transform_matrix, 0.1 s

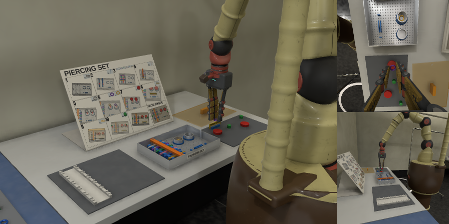R 522 -150 78, 0 -2 -100, 99 15 0, 19. Base. Camera -428 726 605, 77 -52 -37, -56 -83 2
matrix: -0.150 0.989 0.004 0.522 0.989 0.150 -0.018 -0.150 -0.018 0.001 -1.000 0.078; gripper: 0.019
base: 0.000 0.000 0.000

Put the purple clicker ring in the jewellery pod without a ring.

matrix: -0.141 0.990 0.004 0.532 0.990 0.141 -0.006 -0.103 -0.006 0.003 -1.000 0.077; gripper: 0.018
